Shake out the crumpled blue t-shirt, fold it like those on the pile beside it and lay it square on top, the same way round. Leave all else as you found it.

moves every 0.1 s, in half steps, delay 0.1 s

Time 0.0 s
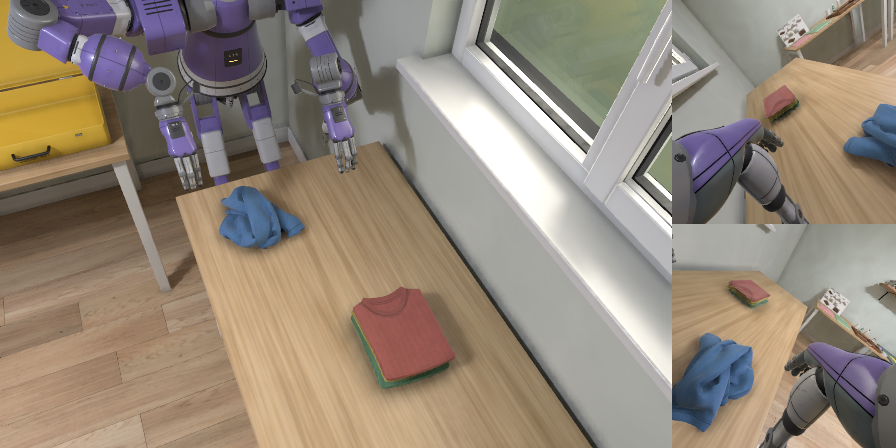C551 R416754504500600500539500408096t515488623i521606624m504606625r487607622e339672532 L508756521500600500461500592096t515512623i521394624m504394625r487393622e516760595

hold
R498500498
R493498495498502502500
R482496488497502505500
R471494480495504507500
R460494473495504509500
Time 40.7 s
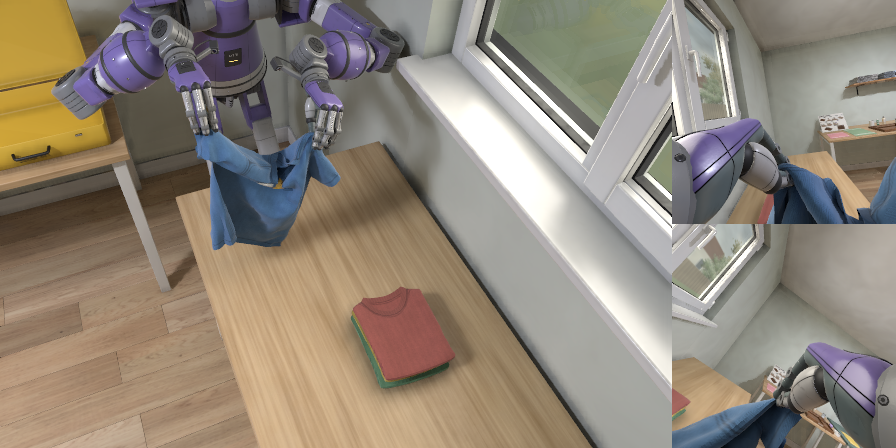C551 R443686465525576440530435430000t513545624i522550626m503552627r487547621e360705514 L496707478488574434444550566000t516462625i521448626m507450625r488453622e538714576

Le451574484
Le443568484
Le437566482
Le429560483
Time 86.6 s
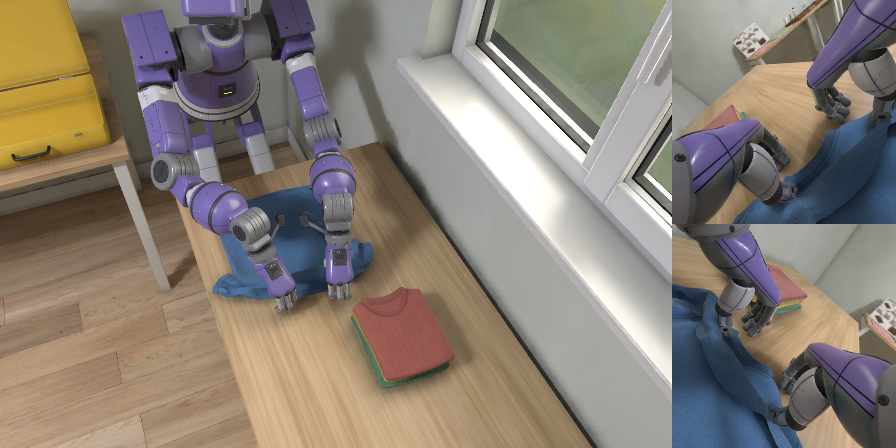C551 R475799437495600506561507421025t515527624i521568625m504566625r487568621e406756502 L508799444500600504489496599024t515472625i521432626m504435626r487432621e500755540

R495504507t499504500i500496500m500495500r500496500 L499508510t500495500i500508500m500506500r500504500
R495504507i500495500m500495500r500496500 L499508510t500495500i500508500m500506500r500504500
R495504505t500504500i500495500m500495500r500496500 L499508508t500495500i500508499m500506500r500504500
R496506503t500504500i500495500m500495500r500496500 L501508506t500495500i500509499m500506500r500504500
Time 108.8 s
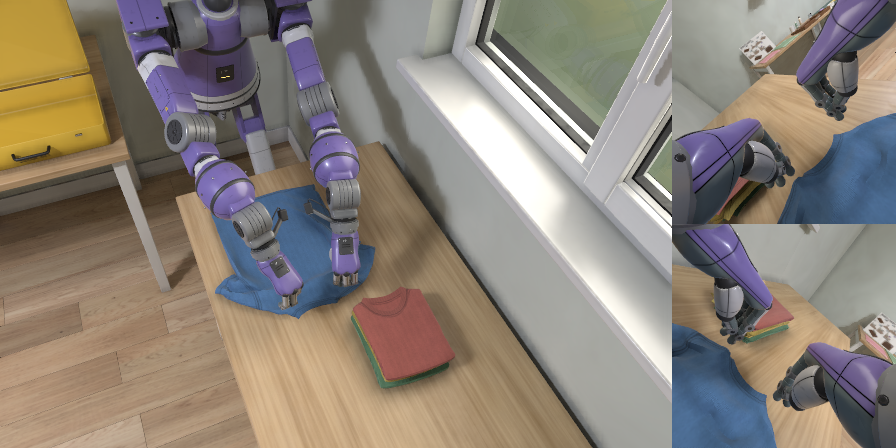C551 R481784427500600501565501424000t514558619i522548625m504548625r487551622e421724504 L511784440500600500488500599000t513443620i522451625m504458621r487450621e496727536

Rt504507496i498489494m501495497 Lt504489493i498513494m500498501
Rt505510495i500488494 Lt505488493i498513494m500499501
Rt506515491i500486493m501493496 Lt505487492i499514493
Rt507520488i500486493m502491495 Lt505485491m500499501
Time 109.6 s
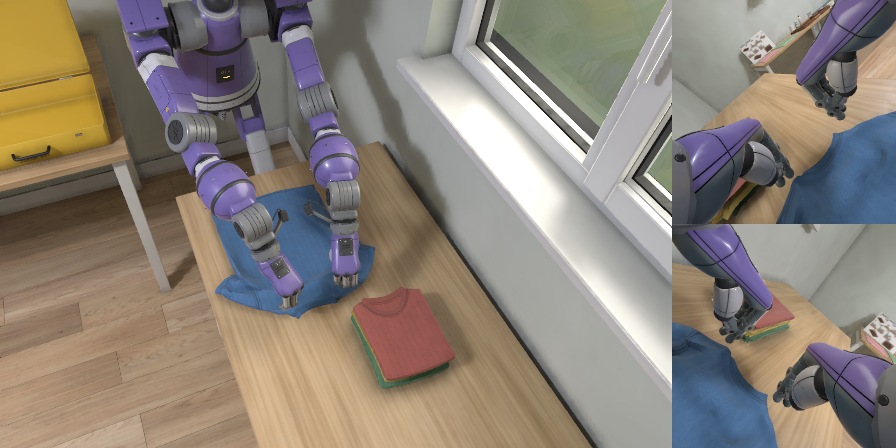C551 R481785428499600501565501424000t513559618i521545623m503548624r487551622e421725504 L511785440500600501488499599000t512442619i520454624m505459619r487449621e496727536

Rt505509495i499490495m502495497 Lt505488493
Lt505487492
Rt505511494i498490495m502494497 Lt505486492
Rt505513492i498488494m502493496 Li497512494
hold
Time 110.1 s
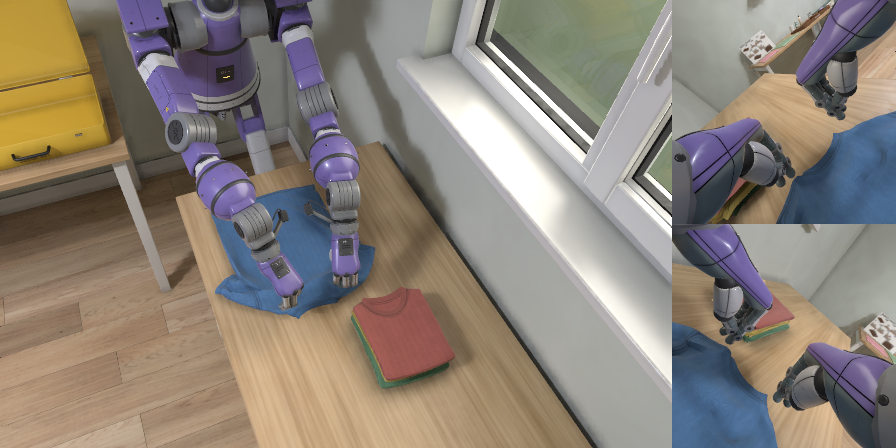C551 R481785428499600501565501424000t513559618i522545623m503548624r487551622e421725504 L511785440500600501488499599000t514442618i522455624m505459620r487449621e496727536

Rt504513492m501493496
Rt504515491i498486493m500492496 Lt504488493i497511494
hold
Rt505511494i498489494m501494496 Lt504487492
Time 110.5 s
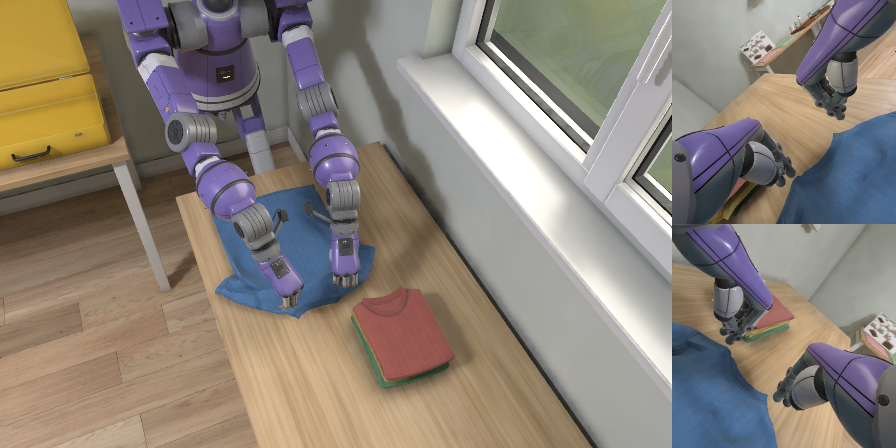C551 R481785428499600501565501424000t513559617i521545623m503548624r487551622e421725504 L511785440500600501488499599000t514442618i522454624m505459620r487449621e496727536

Rt505503499i499494497m502497498 Lt505485491i498513494m500499501
Rt505504498i499493497m502496498 Lt505484490i498514493
Rt505511494i498490495m502494497 Lt505485491i498513493
Ri499488494 Lt505487493i499512494m500498502
Rt505509495i498490495m502494497 Lt505486492i498513494
Lt505485491i498513494m500499502
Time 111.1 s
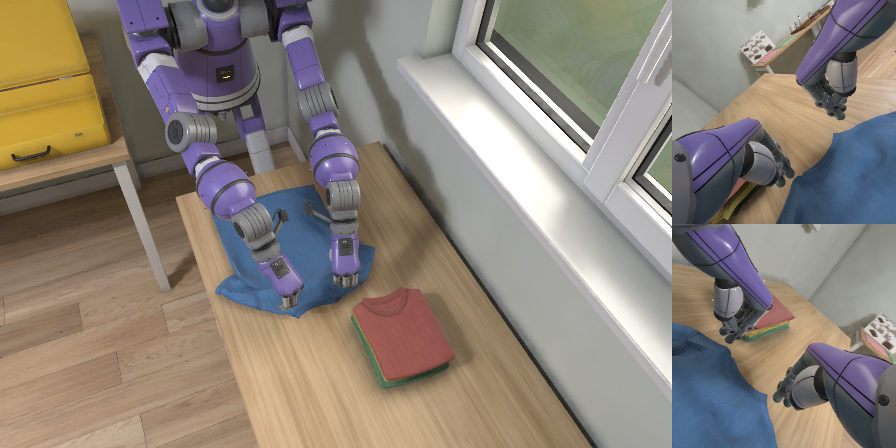C551 R481784428499600501565501424000t513560617i521545623m503549624r487551622e421725504 L511785440500600501488499599000t513442618i520454623m505460619r487449621e496727536

Rt505509495i498490495 Lt505487493i499512494m500498502
Rt504511494i498489495m501493496 Lt504492496i498509495m500496502
Lt504493497i498508496
R498498500t503509494i496490495m500494496 L498496502500502500500t504493496m500496503r500499500
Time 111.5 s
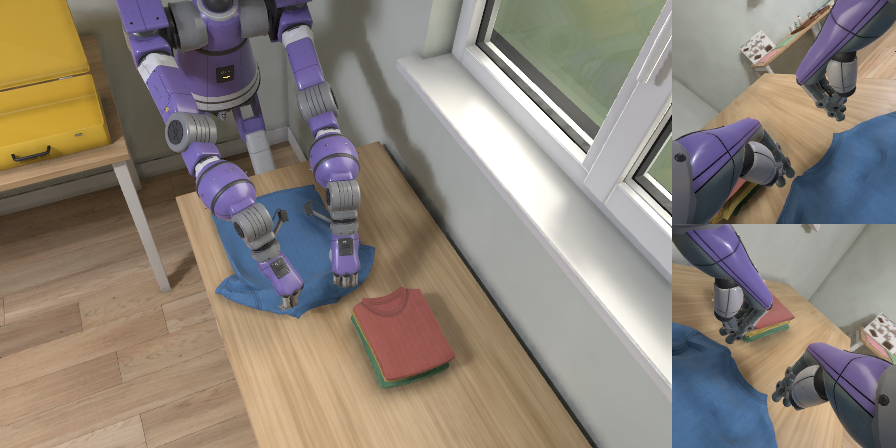C551 R481784428499600501565501424000t514560617i522546624m504549624r487551622e421725504 L511785440500600501488499599000t513442619i521454624m505459619r487449621e496727536

R486490504500496500500t503496501i500501499m500503499r500508501 L492486517500506500500t503506502i500498500m499489505r500492501
R475482507500492500500t502473506i500518502m499518502r500518501 L486478532500510500500t502526506i502478504m499478506r500482501
R467478511500490500500t501459508i499531503m499527503r500522500 L483474541500514500500t501539506i502470502m498465506r500479500
R463472513500486498500i500529503m501525503r501514499 L478466547500516500500t501539507i500471502m498468507r501486499
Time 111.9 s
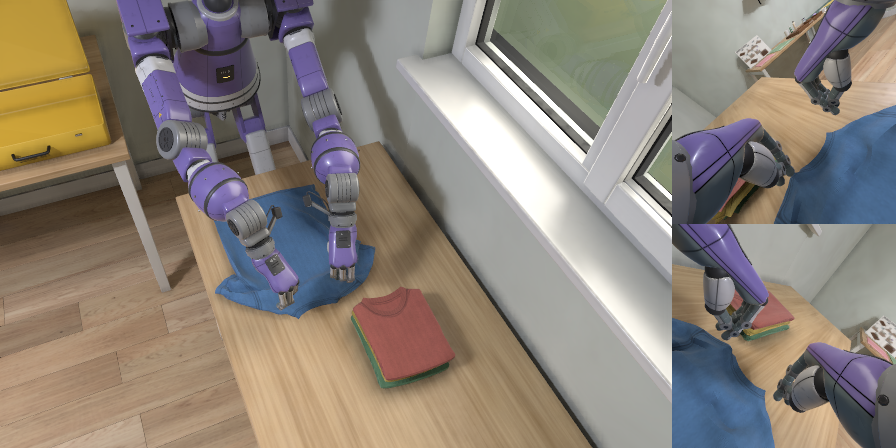C551 R478782429499600500568501426000t513559615i521547622m503554623r487563623e415730503 L509781444500600500494500600000t514442617i522451623m505457617r487437622e499736541

R459470514500484500500i501525504m501515501 L473464556500518500500i500475503m499470509r500489499
R459470514500484500500t501485501i499508500m501506499r500506500 L471464556500520500500i499478505m499474509r500494500e534532540
R459472514502486500500 L471466556502520502500i500475505m499474510e548516538
R461476513502486500500 L471470556502520502500i500477505e545510534
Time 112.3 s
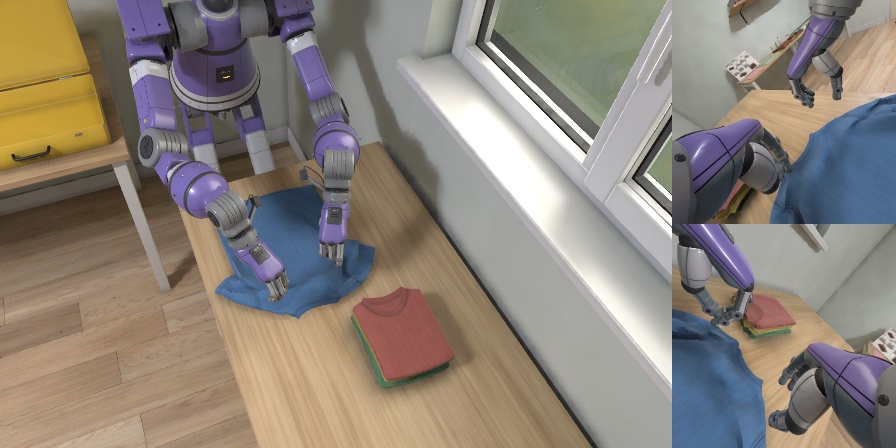C551 R469775432500600499576500435042t515519625i521576626m503576625r488576622e403736502 L503773456501600499507501600000t515442614i522448620m505453613r487423621e504746550

R465476513502484500500r500501500 L469474555502520502500m499475511
R467478511500484500500 L467476553502520502500
R467482511500486500500 L467480553502520502500
R471486510502486500500 L467482551500518500500
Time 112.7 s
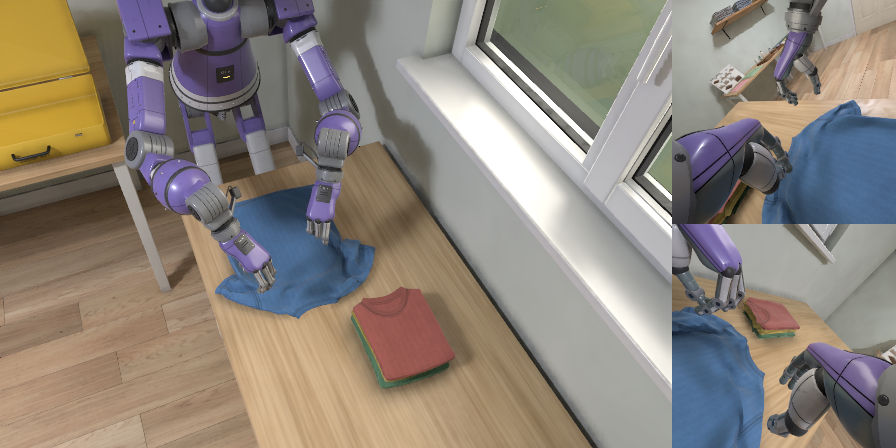C551 R462770434500600499583500444046t515516625i521577626m503578625r488578622e394738501 L496768468500600500522500598000t515442614i522448620m505453613r487422622e511749557

R471488510502484500500 L467486551500518500500
R473492510500484500500 L465492553502520502500
R475496509500486500500 L465496553502520502500
R477498511500488500500 L463498552502522500500
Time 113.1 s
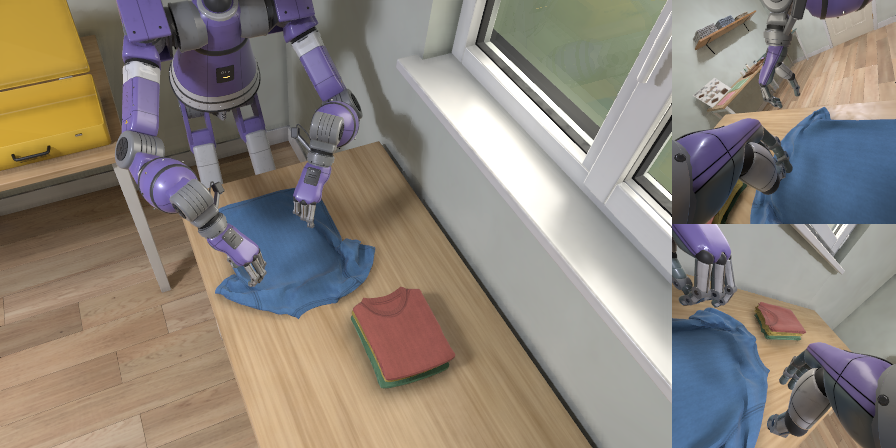C551 R456768437500600499589500454046t515516625i521577626m503578625r488578622e388739501 L489765479500600499536500593000t515442614i522448620m505453613r487422622e513753563

R479500511502490500500 L458500548502524500500
R481502509502492500500 L454502545502524502500
R481500509500492500500 L447502544500526502500
R481500509500492500500 L443502542500524500500
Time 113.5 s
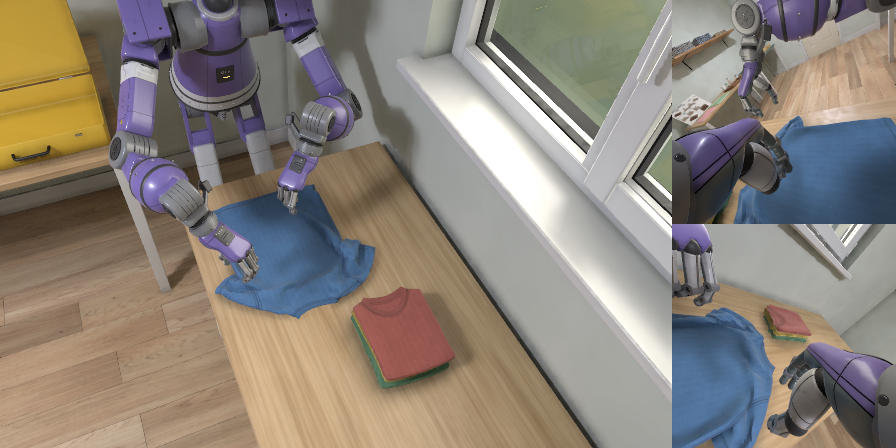C551 R451768439500600500592500460046t515516625i521577626m503578625r488578622e384740501 L479765490500600500552500586000t515442614i522448620m505453613r487422622e514756568

R483500506500492500500 L439502541502524500500
R485500506500492500500 L434502537502524500500
R485500508500490500500 L430504536500524502500
R485500508502490500500 L428506536500524502500
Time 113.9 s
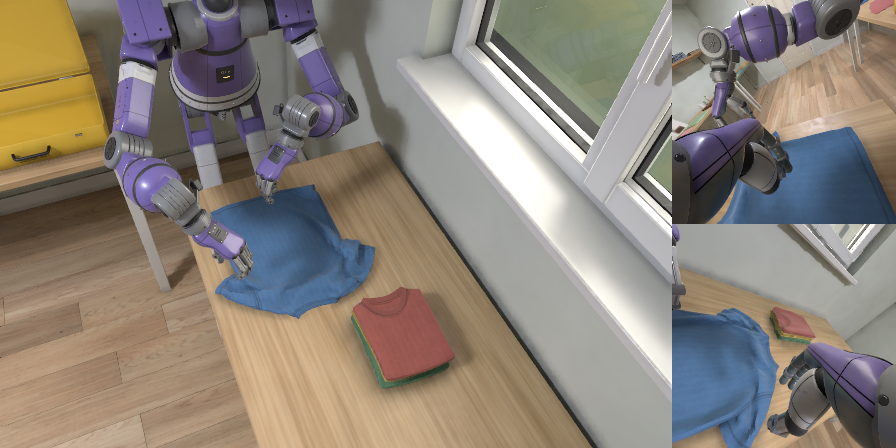C551 R447768441500600499594500466046t515516625i521577626m503578625r488578622e381740502 L466766499501600500567500575000t515442614i522448620m505453613r487422622e512759569

R489500506502492500500 L428506534500524500500
R491500505500492500500 L426506532500524500500
R493500505500492500500 L435506527500520500500
R494500503 L462504515502512500500
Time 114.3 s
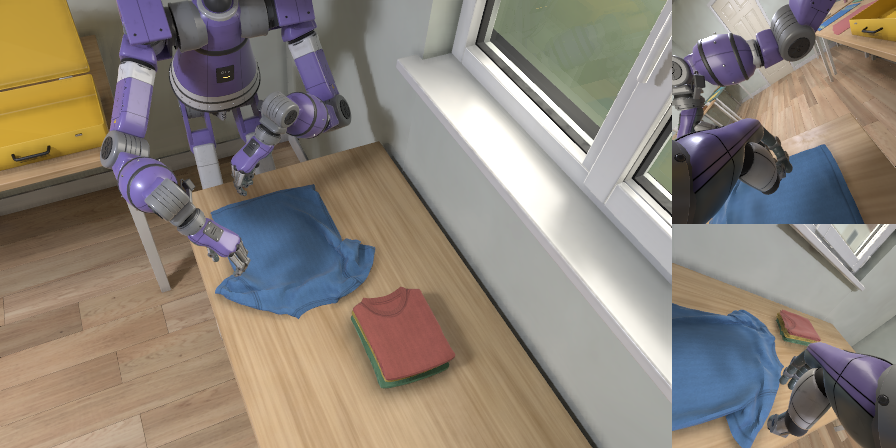C551 R445768442500600500596500473046t515516625i521577626m503578625r488578622e379740502 L450767506500600499579500562000t515442614i522448620m505453613r487422622e506761568

hold
L502500498500500502500
hold
L500500500
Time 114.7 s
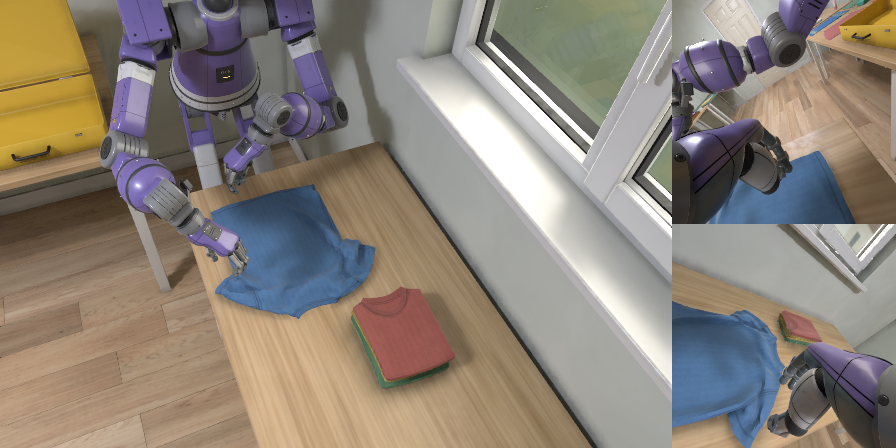C551 R444768442500600500597500474046t515516625i521577626m503578625r488578622e378740502 L447767507500600500581500559000t515442614i522448620m505453613r487422622e504761567

hold
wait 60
R498510498500494500500t500504500i500496500m501497500r500496500 L490510497500502500500t500530511i499487505m499485510r500511500e506496497
R494518499500490500500t500505500m501495500r500495500 L477518495498506502500t500535511i500481506m499482510r500506500e509492495
R492522499500488500500t500502500i500498500m500499500 L473522494498506502500t501536510i500477505m499474509r500498500e501496496
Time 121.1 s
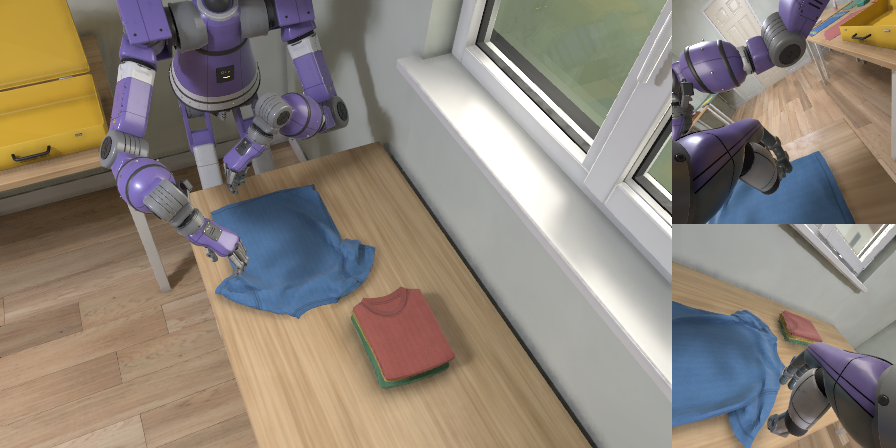C551 R444769442500600500597500476044t515517625i521576626m504577625r488577622e378740502 L446768507500600500581500559000t514442614i522449620m505453613r487425622e504761567

R490520499500486500500t501508499i500495499m500498500 L473520494498506502500t500542510i501470505m498466511r500488500e492502497
R492520499500486500500t500501500i500499500m500498500 L473520494498506502500t500544510i500465505m498462511r500486500e497498494
R492520499500488500500t500504499i500497499 L473522494498506502500t500554511i500462506r500484500e505492493
R492520499500488498500t500498500i500501500 L475522493t500539503i498475501m501472504r500483500e499496494
